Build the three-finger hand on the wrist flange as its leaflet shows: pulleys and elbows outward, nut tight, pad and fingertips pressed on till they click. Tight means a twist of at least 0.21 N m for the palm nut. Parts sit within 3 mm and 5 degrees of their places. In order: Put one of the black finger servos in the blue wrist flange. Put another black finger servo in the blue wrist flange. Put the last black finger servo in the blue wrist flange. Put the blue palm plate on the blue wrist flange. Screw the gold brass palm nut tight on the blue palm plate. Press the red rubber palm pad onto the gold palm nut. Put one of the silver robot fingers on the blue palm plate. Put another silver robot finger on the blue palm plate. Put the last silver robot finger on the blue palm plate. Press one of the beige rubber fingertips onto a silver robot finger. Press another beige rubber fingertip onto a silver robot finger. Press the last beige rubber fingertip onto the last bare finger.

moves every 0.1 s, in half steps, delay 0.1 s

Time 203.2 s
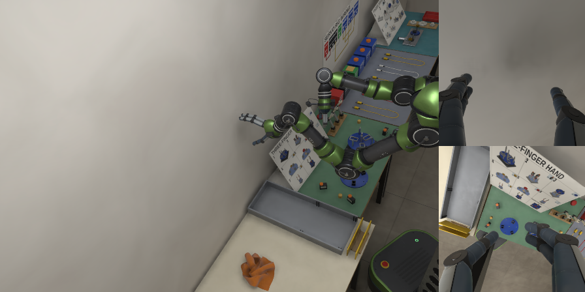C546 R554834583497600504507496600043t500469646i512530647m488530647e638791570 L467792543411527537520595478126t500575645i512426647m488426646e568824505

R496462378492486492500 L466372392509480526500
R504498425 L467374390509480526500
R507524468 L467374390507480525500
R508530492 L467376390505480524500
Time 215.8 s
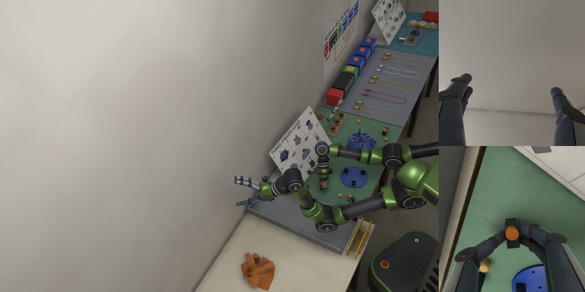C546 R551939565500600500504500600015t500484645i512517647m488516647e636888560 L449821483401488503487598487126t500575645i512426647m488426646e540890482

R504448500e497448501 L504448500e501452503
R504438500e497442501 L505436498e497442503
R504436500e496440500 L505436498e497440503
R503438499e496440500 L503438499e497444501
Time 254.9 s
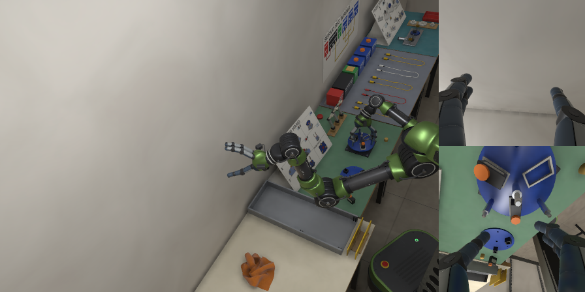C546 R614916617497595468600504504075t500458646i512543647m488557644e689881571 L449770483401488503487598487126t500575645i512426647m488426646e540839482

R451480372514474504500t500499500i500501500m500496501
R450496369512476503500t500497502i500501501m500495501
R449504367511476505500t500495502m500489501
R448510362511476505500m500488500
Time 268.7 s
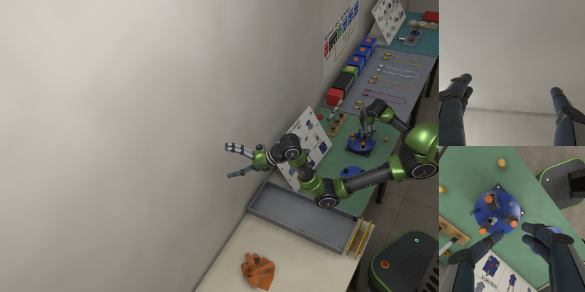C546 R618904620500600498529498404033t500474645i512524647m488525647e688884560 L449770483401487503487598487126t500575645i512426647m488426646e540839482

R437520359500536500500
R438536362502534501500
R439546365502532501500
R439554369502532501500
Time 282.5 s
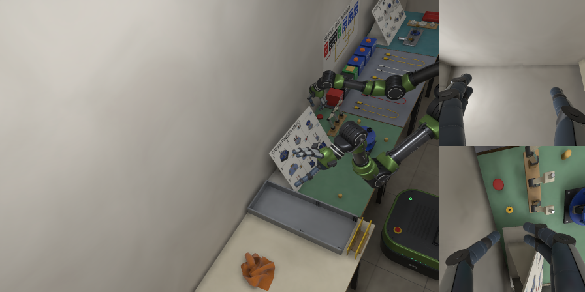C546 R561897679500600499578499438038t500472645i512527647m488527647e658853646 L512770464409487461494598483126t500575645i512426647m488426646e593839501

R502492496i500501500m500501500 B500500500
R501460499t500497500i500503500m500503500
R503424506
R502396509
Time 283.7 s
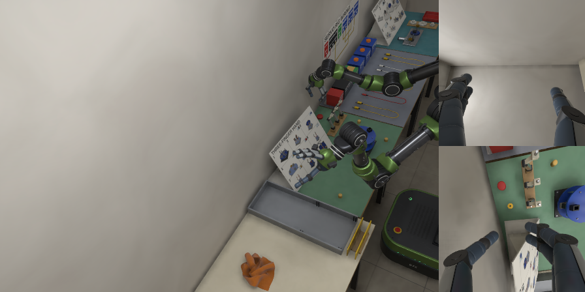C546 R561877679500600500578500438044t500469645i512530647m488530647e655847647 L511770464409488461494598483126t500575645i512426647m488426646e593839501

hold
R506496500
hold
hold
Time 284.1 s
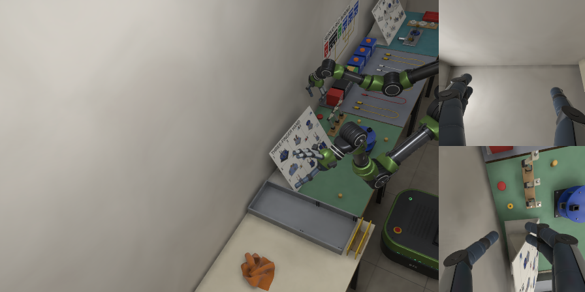C546 R561877679500600500578500438044t500469645i512530647m488530647e655847647 L511770463409488461494598483126t500575645i512426647m488426646e594839501

hold
R504500502
R503506500e497502500 L504504502e500508503
R503518500e497514500 L506516500e500520503
R503532500e497530500 L506532500e500536503
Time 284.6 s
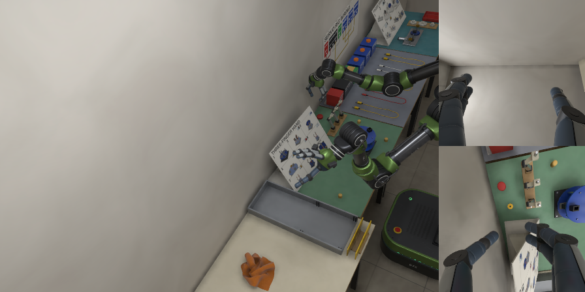C546 R561877679500600500578500438044t500469645i512530647m488530647e655847647 L511771464409487461494598483126t500575645i512426647m488426646e593839501

R503548500e497544500 L503548500e500550503
R503562500e499554499 L503562500e503562503
R504566502e499558499 L503566500e504566504
R504562502e499556499 L504560502e503564503
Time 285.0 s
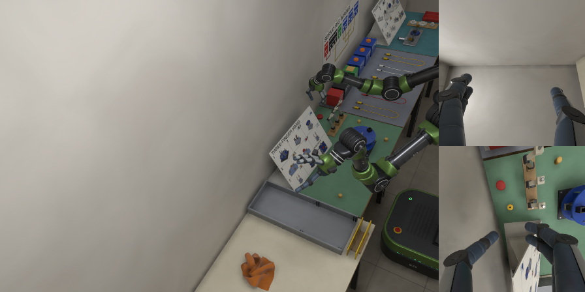C546 R561886679500600500578500438044t500469645i512530647m488530647e655854647 L511779463409488461494598483126t500575645i512426647m488426646e594847501

R504556502e499554499 L506554500e500558503
R503552500501500501500e497552500 L506552500e499556501
R503556500e497552500 L504554502e500558503
R503554500e497550500 L504554502e500556503
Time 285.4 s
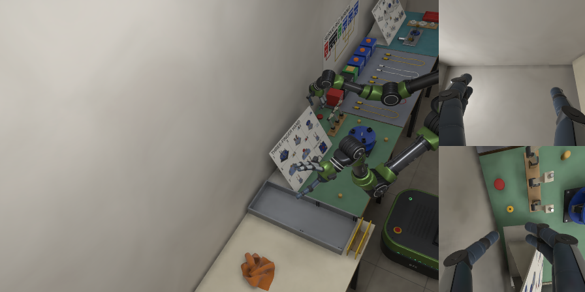C546 R561896679500600500578500438044t500469645i512530647m488530647e655864647 L511789463409487461494598483126t500575645i512426647m488426646e594857501

R503550500e497548500 L504550502e499552501
R503548500500500500500e497548500 L504548502e499552501
R503550500e497548500 L503550500e499552501
R503550500e497548500 L503550500e499552501
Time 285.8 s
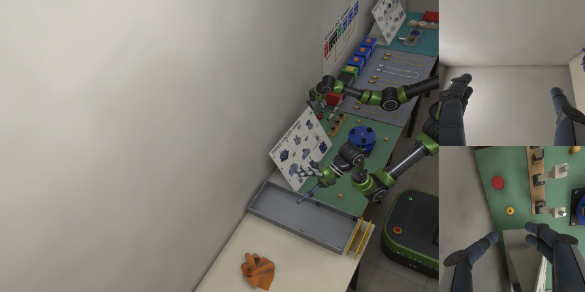C546 R561905679500600500578500438044t500469645i512530647m488530647e655873647 L511798464409487461494598483126t500575645i512426647m488426646e594866501

R504550502e497548500 L503548500e499552501
R504542502e496546501 L504540502e496546501
R504530502e496536501 L506528500e494534500
R503514500
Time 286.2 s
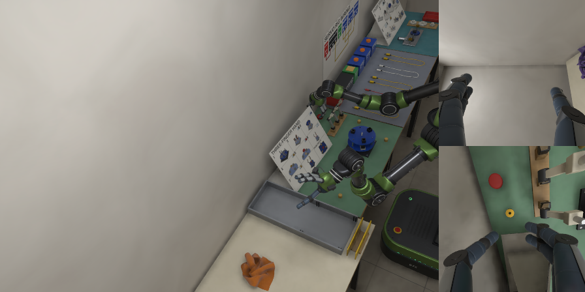C546 R561913679500600500578500438044t500469645i512530647m488530647e655881647 L511806464409487461494598483126t500575645i512426647m488426646e594874501

hold
hold
hold
hold
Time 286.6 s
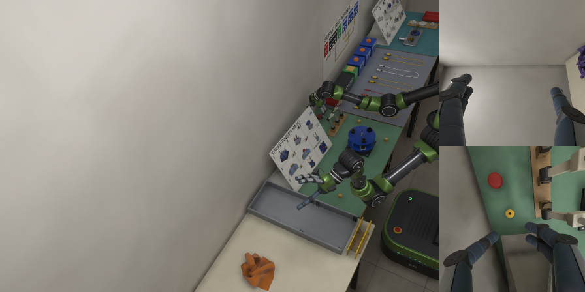C546 R561914679500600500578500438044t500469645i512530647m488530647e655884647 L512807463409487461494598483126t500575645i512426647m488426646e593876501

hold
R504546502
R506588500
R506610500
R503594500
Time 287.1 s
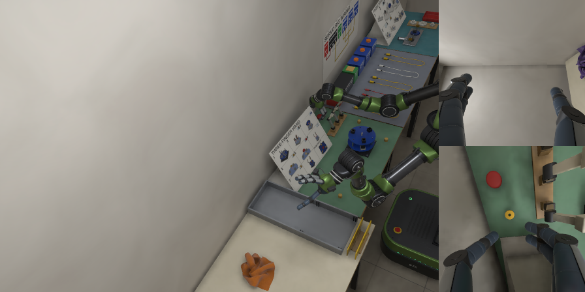C546 R561920679500600500578500438044t500469645i512530647m488530647e656886647 L511807463409488461494598483126t500575645i512426647m488426646e594877501

R503566500
R503540500
hold
hold
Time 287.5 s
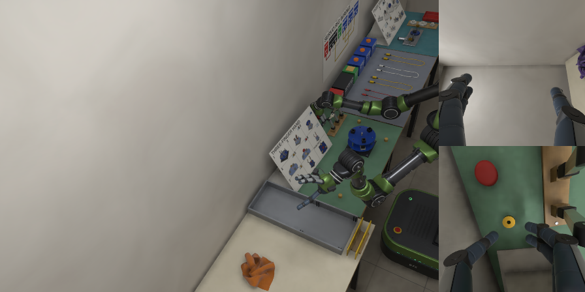C546 R561933679500600500578500438044t500469645i512530647m488530647e658889646 L511807464409488461494598483126t500575645i512426647m488426646e594877501

hold
hold
hold
R503512506
R502524511
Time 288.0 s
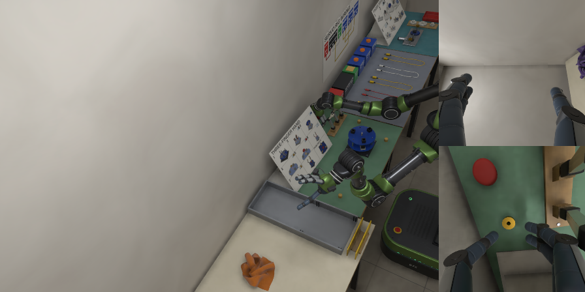C546 R561934679500600500578500438044t500469645i512530647m488530647e658889646 L511807463409487461494598483126t500575645i512426647m488426646e594877501

R502536514
R501538513
R501534507
R501526504
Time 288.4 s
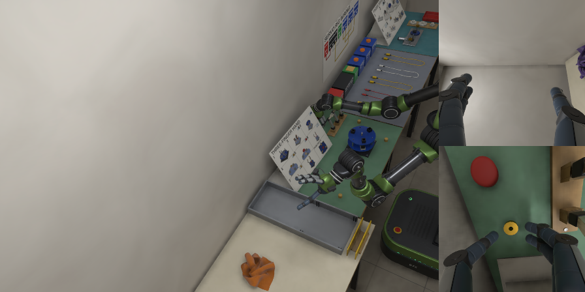C546 R561939681500600500578500438044t500469645i512530647m488530647e658889647 L511808463409488461494598483126t500575645i512426647m488426646e594877501

R501516501
R503510500
R503506500
R503504500
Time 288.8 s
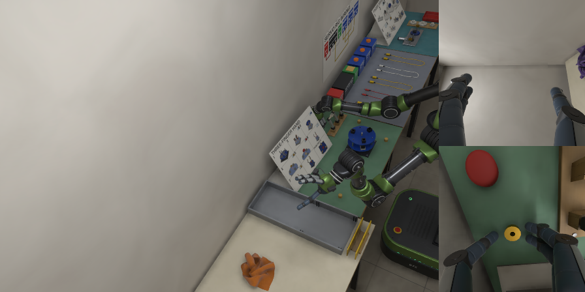C546 R560943682500600500578500438044t500469645i512530647m488530647e658889647 L511808463409488461494598483126t500575645i512426647m488426646e594877501

hold
hold
hold
Rt500505500i500495500m500495500
hold
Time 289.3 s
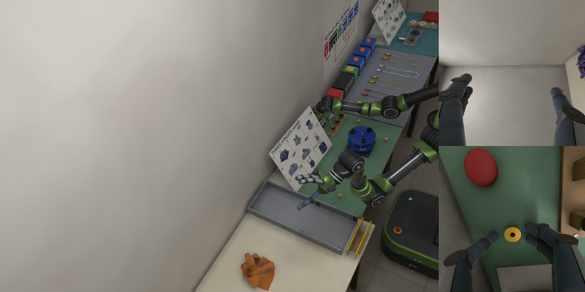C546 R560943682500600500578500438044t500469645i512530647m488530647e658889647 L512808463409487461494598483126t500575645i512426647m488426646e594877501

Rt500505500i500495500m500495500
Rt500505500i500495500m500495500
Rt500505500i500495500m500495500
Rt500505500i500495500m500495500
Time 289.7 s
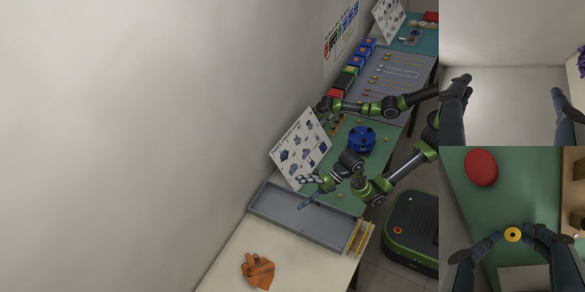C546 R560943682500600500578500438031t500475645i512524647m488524647e658889647 L511808463409488461494598483126t500575645i512426647m488426646e594877501

Rt500505500i500495500m500495500
Rt500505500i500495500m500495500
Rt500505500i500495500m500495500
Rt500501500i500499500m500495500
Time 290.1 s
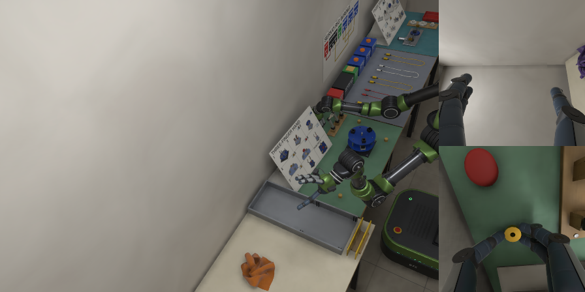C546 R560943682500600500578500438021t500480646i512520647m488518647e658889647 L511808463409487461494598483126t500575645i512426647m488426646e594877501

Rt500499500m500498500
R503498500t500506498i500495498m500497498 L501494501
R503490500t500511496i500492497m500494497e497486500 L501486501e499490501
R503480500t500515494i500489496m500491496e497476500 L504476502e500480503
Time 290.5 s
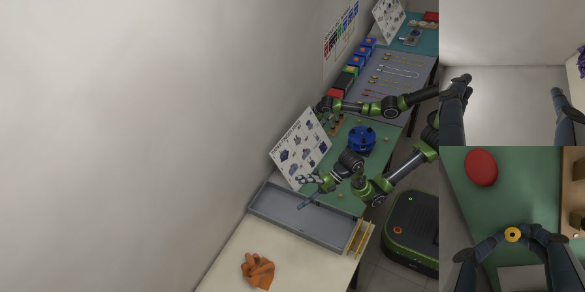C546 R560943682500600500578500438019t500481645i512519647m488516646e658889647 L511807463409488461494598483126t500575645i512426647m488426646e594877501

R503466500t500513495m500491497e497464500 L506466500e500470503
R504456499e497454500 L506458500e500462503
R504448499e497446500 L506450500e500452503
R503440500e496440501 L504440502e499444501
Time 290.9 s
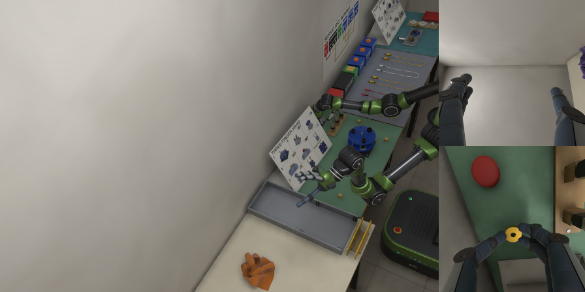C546 R560938681500600500578500438017t500483645i512519646m488516646e658885647 L511802463409487461494598483126t500575645i512426647m488426646e593872501

R503434500e496440501 L504432502e496438501
R504434502e496440501 L503432500e496438501
R504436502e496440501 L503436500e496440501
R504444502e496440501 L504442499e500446503
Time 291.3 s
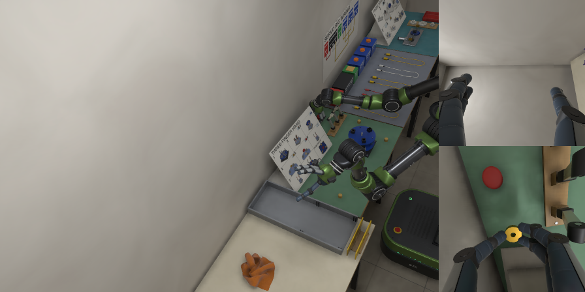C546 R560928681500600500578500438017t500483645i512519646m488516646e658876647 L511792464409488461494598483126t500575645i512426647m488426646e593862501

R503444500e496440501 L506444500e500448503
R503444500e496440501 L504444502e500448503
R503442500e496440501 L504442502e500446503
R503444500e496440501 L504444502e500446503
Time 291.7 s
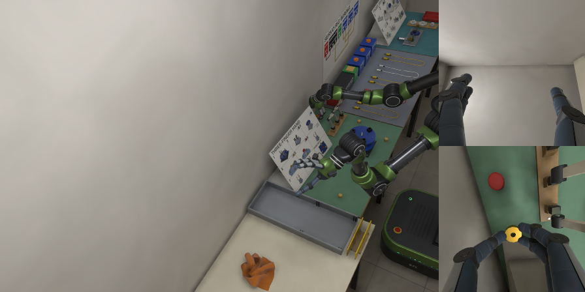C546 R560919682500600500578500438017t500483645i512519646m488516646e658867647 L511783463409488461494598483126t500575645i512426647m488426646e593853500

R503442500e496440501 L504442502e499446501
R503444500e496442501 L506444500e499446501
R503448500e497444500 L506448500e500450503
R504450499e497444500 L506448500e500452503
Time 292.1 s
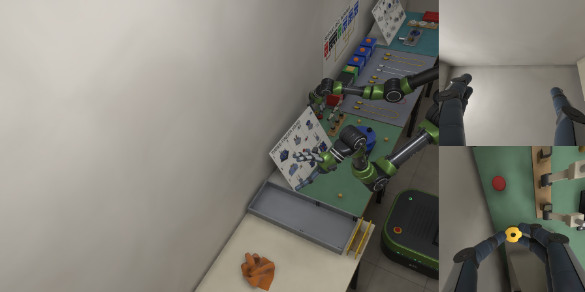C546 R560910682500600500578500438017t500483645i512519646m488516646e658858647 L511774464409488461494598483126t500575645i512426647m488426646e593844500

R506450500e497442500 L503448500e500450503
R506444500e497440500 L503442500e500446503
R504440502e496438501 L504440502e500442503
R503440500e496438501 L504440502e500444503
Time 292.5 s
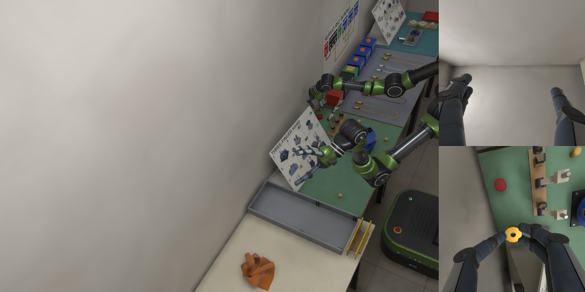C546 R560901681500600500578500438017t500483645i512519646m488516646e658850647 L511765463409487461494598483126t500575645i512426647m488426646e593836500

R503444500e496438501 L504444502e500446503
R503444500e496440501 L504442502e500446503
R503444500e496440501 L506444500e500448503
R503446500e496442501 L506446500e500448503
